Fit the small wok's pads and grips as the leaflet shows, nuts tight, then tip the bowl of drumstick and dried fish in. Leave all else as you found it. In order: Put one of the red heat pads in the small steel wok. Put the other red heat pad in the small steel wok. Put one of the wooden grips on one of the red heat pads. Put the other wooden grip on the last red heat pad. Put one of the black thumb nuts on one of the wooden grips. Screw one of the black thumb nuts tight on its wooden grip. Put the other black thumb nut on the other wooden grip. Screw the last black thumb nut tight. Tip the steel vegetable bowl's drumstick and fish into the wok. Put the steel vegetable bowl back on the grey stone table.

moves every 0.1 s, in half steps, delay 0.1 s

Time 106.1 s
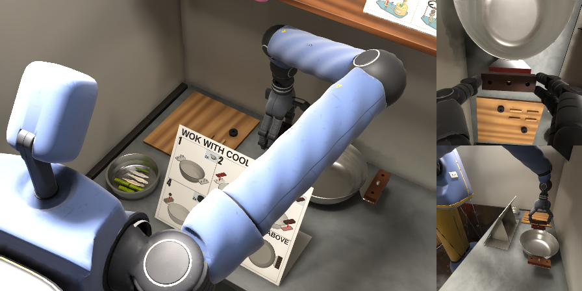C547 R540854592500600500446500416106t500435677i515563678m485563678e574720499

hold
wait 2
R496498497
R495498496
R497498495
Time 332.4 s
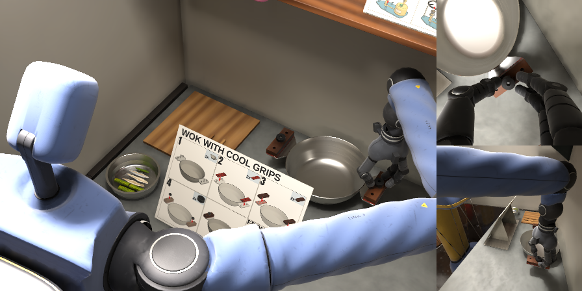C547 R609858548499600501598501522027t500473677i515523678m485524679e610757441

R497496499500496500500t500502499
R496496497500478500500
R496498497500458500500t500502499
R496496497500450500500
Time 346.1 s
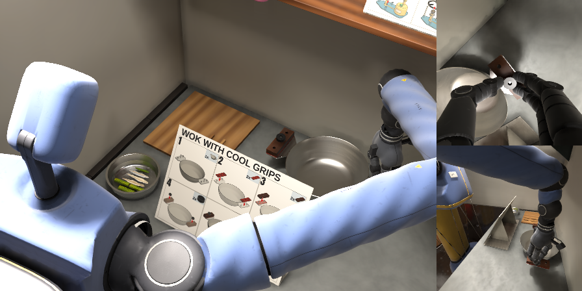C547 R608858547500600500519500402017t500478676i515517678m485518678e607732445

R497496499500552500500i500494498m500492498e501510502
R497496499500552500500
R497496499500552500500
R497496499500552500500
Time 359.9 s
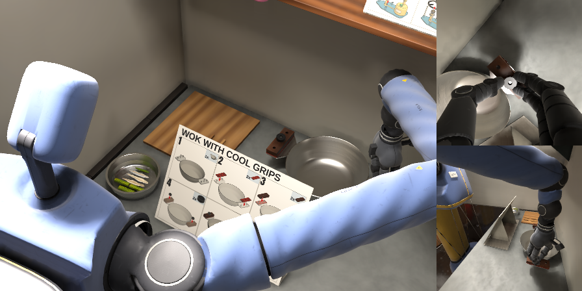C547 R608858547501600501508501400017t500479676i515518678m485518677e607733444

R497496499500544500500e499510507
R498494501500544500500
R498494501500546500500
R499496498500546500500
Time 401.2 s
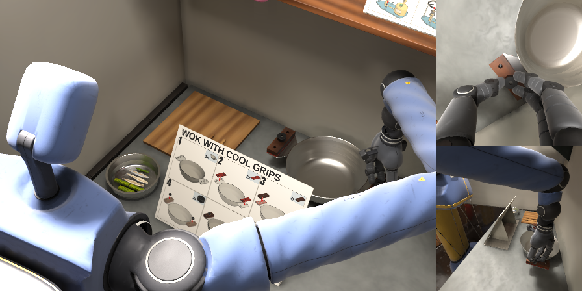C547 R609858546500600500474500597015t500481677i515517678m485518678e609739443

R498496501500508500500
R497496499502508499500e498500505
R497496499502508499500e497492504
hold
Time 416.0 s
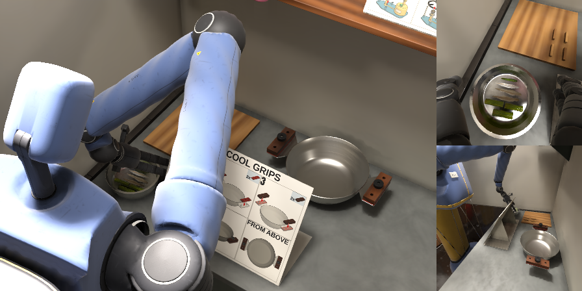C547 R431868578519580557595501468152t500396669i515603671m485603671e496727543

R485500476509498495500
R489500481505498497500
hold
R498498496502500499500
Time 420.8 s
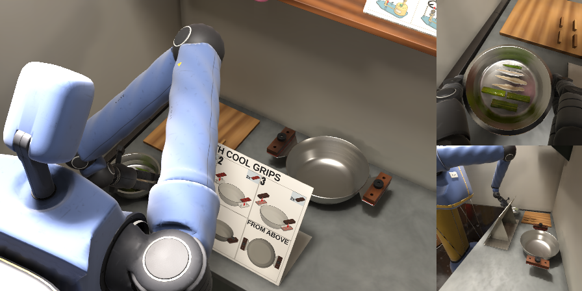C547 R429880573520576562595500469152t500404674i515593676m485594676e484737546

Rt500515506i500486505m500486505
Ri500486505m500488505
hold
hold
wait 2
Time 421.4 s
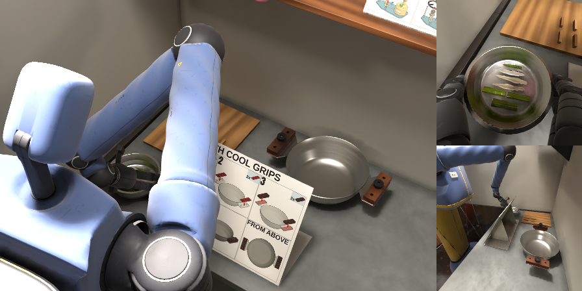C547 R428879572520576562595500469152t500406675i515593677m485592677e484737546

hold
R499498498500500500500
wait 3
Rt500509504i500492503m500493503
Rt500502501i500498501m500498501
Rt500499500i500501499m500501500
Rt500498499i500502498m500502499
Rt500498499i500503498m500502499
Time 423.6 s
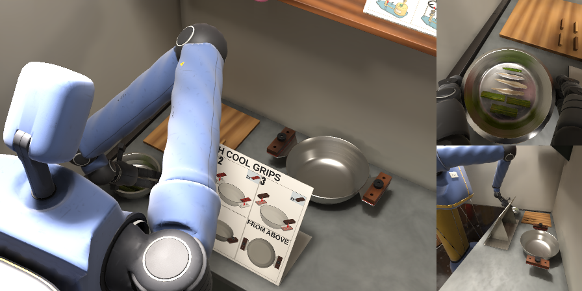C547 R429880575520576561595499469152t500397670i515601672m485601671e485737546

R499498503
hold
hold
R499498498t500507504i500494504m500496503
Rt500513506i500487506m500490506
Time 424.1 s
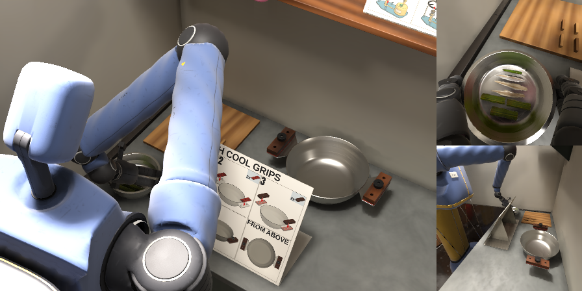C547 R430880576520576561595500469152t500397670i515601672m485601671e486737545

Rm500490506
Rt500498499i500489503m500502499
Rt500499500i500502500m500496502
Rt500502501m500495502
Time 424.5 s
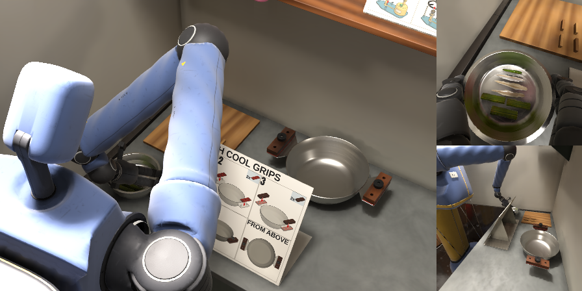C547 R430879576520576561595500469152t500401672i515591676m485600673e486737545

Rt500509504i500500501m500491504
Rt500508504i500495502m500493504
Rt500506503
hold
Ri500498501m500492504
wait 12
R498498501
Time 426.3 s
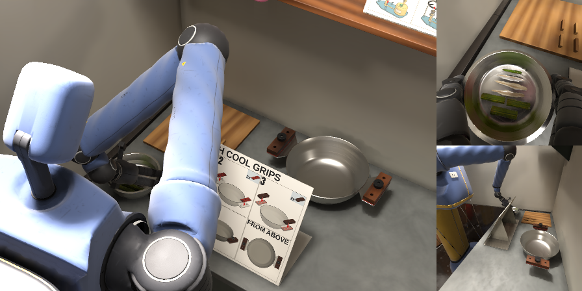C547 R430879576520576561595500469152t500402673i515592677m485599674e487737545

hold
R500496500
hold
R497494499t500506503m500494503
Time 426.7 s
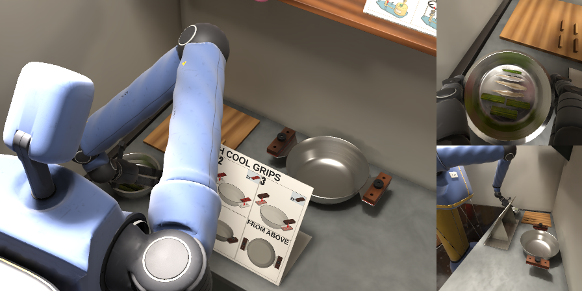C547 R430879576520576561595500469152t500403673i515592677m485598674e487736545

R497494499
R499494498
R499494498
Rt500508504i500496502m500492504
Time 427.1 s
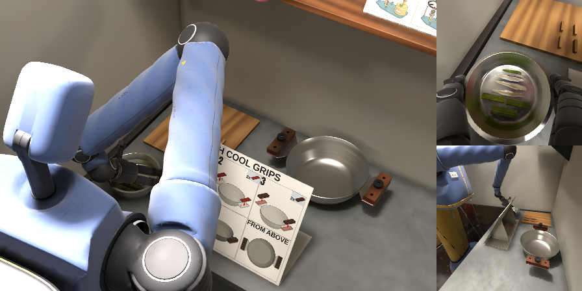C547 R430878576520576561595500469152t500404674i515591677m485597675e487736545

R499496498t500509504i500495502m500491504
Rt500510504i500494502m500490504
hold
Rt500511505i500494503m500490504
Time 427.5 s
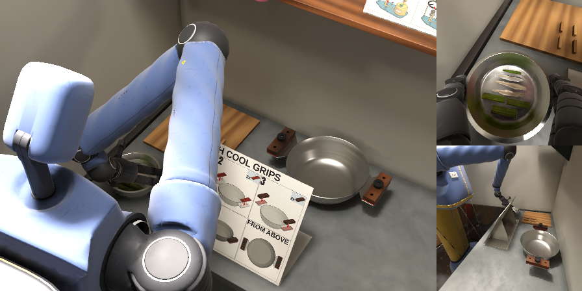C547 R429878576520576561595500469152t500405675i515590679m485595675e487736545

hold
Rt500513505i500492503m500490504
hold
Rt500515506i500491503m500489505
hold
Rt500517506i500490503m500488505
Ri500489503m500486505
Rt500513505i500492503m500489504
Rt500504502i500497502m500497502
Rt500499500i500501500m500502500
Rt500498499i500502499m500502499
Rt500497498i500503498m500502498
Rt500497497i500504497m500503497
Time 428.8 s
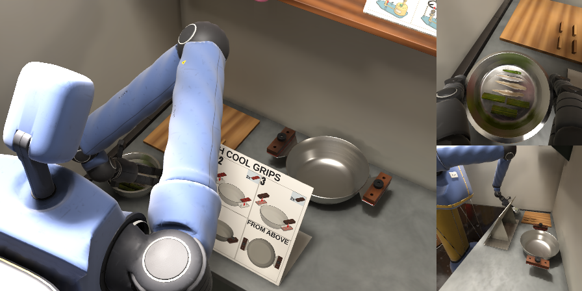C547 R430878576520576561595500469152t500402674i515591678m485598674e487736545

Rt500493495i500509494m500507495
Rt500495497m500504498
Rm500501500
Rm500499501
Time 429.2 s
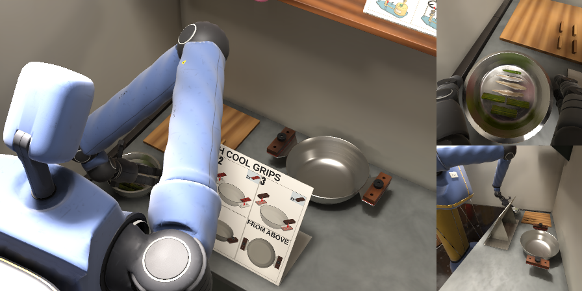C547 R430878576520576561595500469152t500396669i515600672m485603671e487736545

Rt500501501
Ri500501500
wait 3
R499492498
R499486498
R499478498
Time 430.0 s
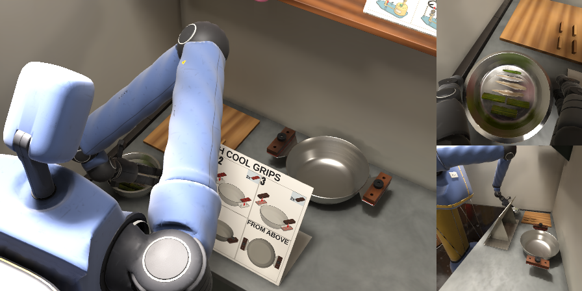C547 R430877576520576561595500469152t500397670i515602672m485602671e487735545

R499474498
R500472500
R500472500t500506503i500495503m500494503
R499472498t500514506i500487506m500486506
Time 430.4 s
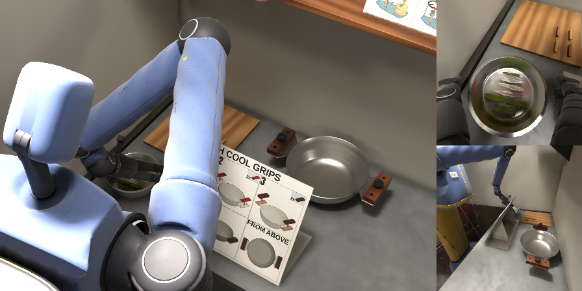C547 R430872576520576561595500469152t500397670i515601672m485602672e488730544

R498474496i500487506m500487506
R495480496501502502500i500489504m500491504
R495484496500504504500i500490502m500491502
R495486496501508506500i500487501m500487501
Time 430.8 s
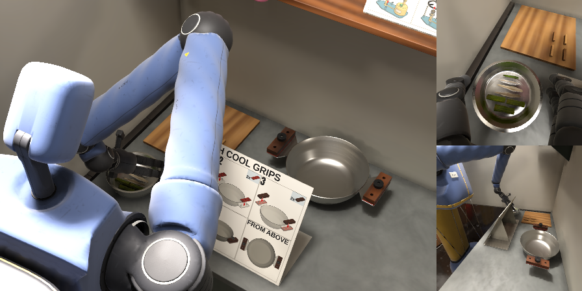C547 R429867576520576561595500469152t500410676i515589678m485589677e489728544

R496488493501514506500t500504500i500488500m500488500
R495494491502516508500t500510500i500490499m500489499
R493498492502516508500t500512500i500490499m500489499
R494498489500514509500t500510500i500489500m500489500
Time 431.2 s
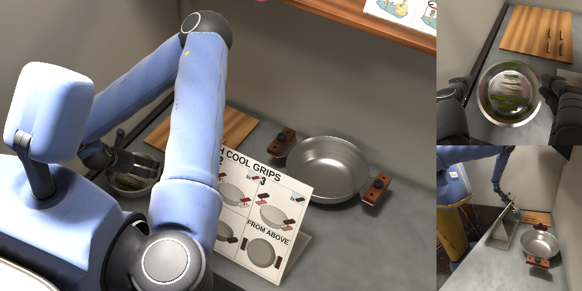C547 R429865575521577560592506460135t500416677i515573678m485574678e488727544

R496496489500514509500t500509500i500488500m500487500
R497496490503516510500t500508500i500487500m500487500
R494498489503516510500t500509500i500488500m500488500e494504501
R494498489500514509500t500509500i500488500m500488500e490490499
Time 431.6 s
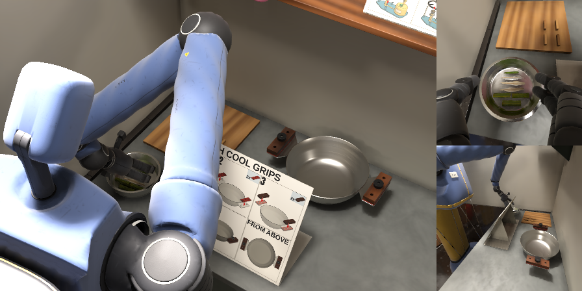C547 R428865573522578559586513450108t500429677i515559678m485559678e488728544

R495496491500514509500t500510500i500488500m500488500e487484498
R495496491500516509500t500510500i500488500m500488500e487482498
R495498491500516509500t500511500i500488500m500488500e487484498
R495498491500514509500t500510500i500488500m500488500e495492498
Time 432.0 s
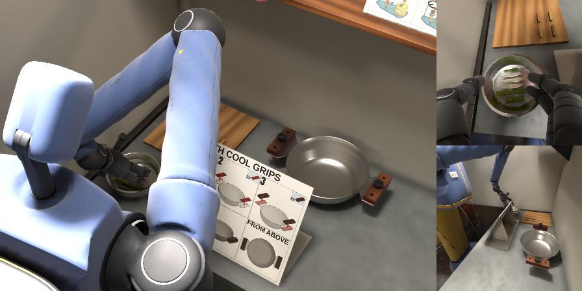C547 R427865571524579556577520440078t500442677i515543678m485543678e483724544

R494496489500514509500t500510500i500488500m500488500
R494496489500516509500t500512500i500488500m500488500
R497498490503516510500t500512500i500495500m500495500
R497498490503514510500t500512500i500495500m500495500
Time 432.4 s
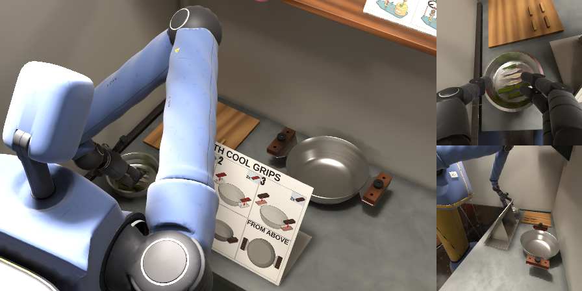C547 R426865569524581554569525432054t500454677i515530678m485530678e483724544

R494498489500514509500t500513500i500497500m500497500
R494498489500516509500t500513500i500497500m500497500e497498499
R494498489500516509500t500504499i500496499m500496499e489486497
R494498489500514509500t500503500i500499500m500499500e486482496
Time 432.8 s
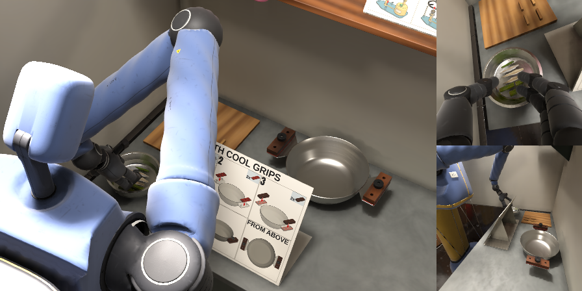C547 R425865567524582552557531424031t500471677i515525678m485525678e481723543

R497496490502514508500t500505499i500497500m500497500e489484497
R496498489500514509500t500511497i500494498m500494498e499492498
R494498489501516511500t500502500i500499500m500499500
R495496491501516511500t500498501i500503501m500503501
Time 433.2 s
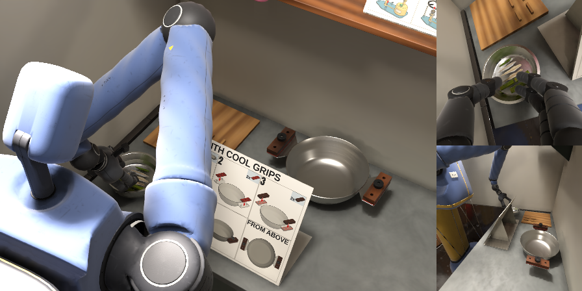C547 R424865565524583550546536419020t500478675i515521677m485520677e479721543

R497498490500514509500
R496498489500514509500
R494496489500516509500t500499500i500501500
R495496491502516508500
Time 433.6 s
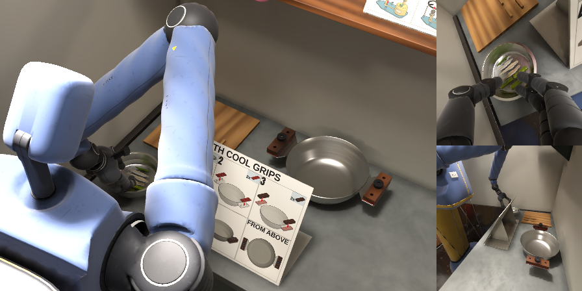C547 R424865563524584548535539415027t500475676i515524678m485524678e481722543

R495498491503514510500
R495498491501514511500
R497496490500516509500
R497496490500516509500
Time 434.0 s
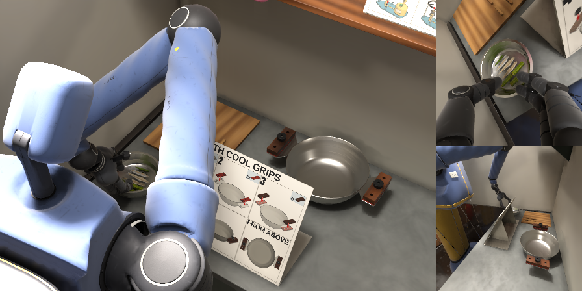C547 R423865561523585547522542412028t500474676i515525678m485524678e482723543

R494498489502514508500
R494498489502514508500
R494498489500514509500
R495498491501516511500e508492498
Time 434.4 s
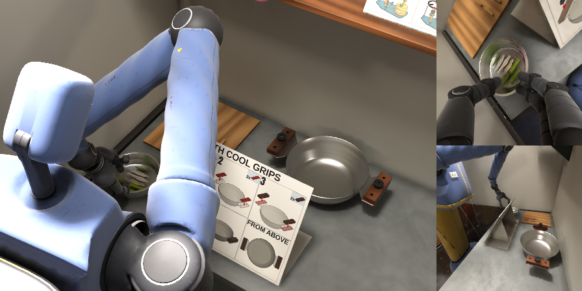C547 R422864559523586545509544411028t500474676i515525678m485524678e483724544

R495498491501516511500e495482496
R495496491500514509500e495480496
R495496491500514509500e495484496
R497498490500514509500e505494497
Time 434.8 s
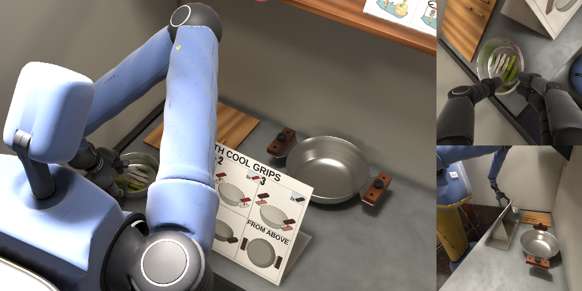C547 R421864558521588543493545411028t500474676i515525678m485524678e482720543

R497498490501516511500
R497496490501516511500
R497498490500514509500
R495498491502514508500
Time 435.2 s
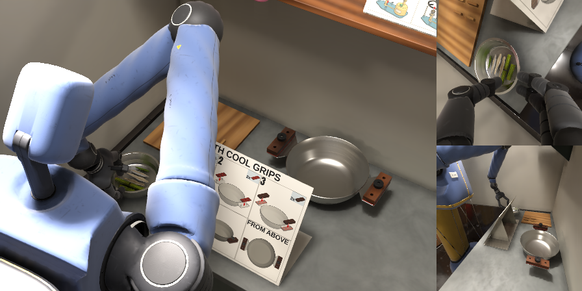C547 R421864556520589542481545413028t500474676i515525678m485524678e484720543

R495498491502516508500
R496502493500516509500
R497506495500514509500
R498510496501508506500
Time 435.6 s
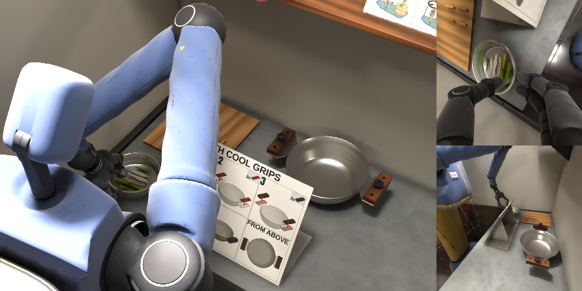C547 R420865554518590540468544416028t500474676i515525678m485524678e485722543

R499512498
R500512500
R501510502
R500506500
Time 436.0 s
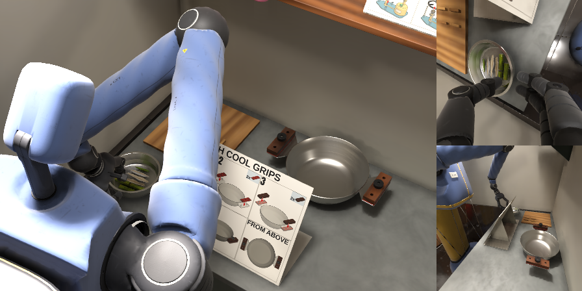C547 R420868554517590540464544418028t500474676i515525678m485524678e486725543

hold
hold
hold
hold
R497502499
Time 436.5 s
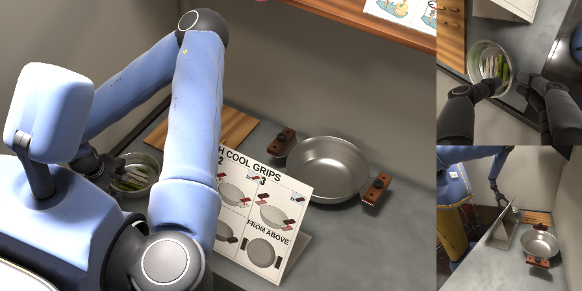C547 R420868554517590540464544418028t500474676i515525678m485524678e486725544

R498504501
R500506500
R500508500
R498510501
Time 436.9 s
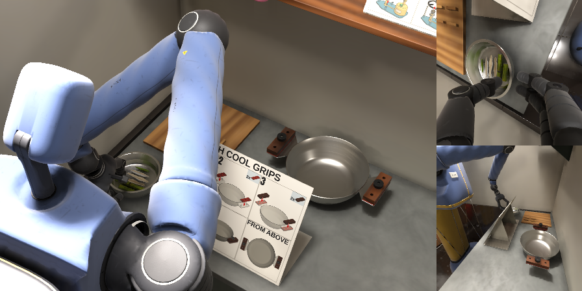C547 R420870555517590540464543418028t500474676i515525678m485524678e486726544

R499508503
R501508502
R501510502
R499510503
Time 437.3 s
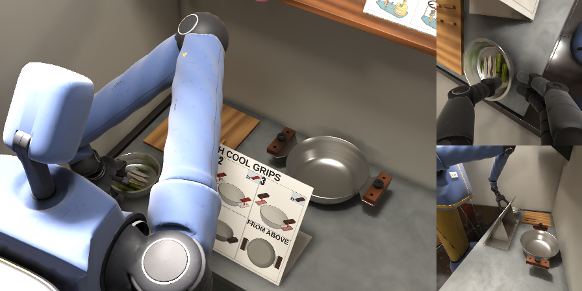C547 R420872555517590540464544418028t500474676i515525678m485524678e486728544

R498510501
R500508500
R500508500e503504501
R500508500
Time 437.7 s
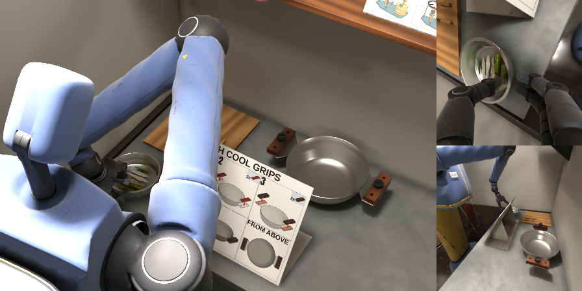C547 R420875556517590540464543418028t500474676i515525678m485524678e486731545

R500508500
R501508502500502500500
R499508503
R499508503
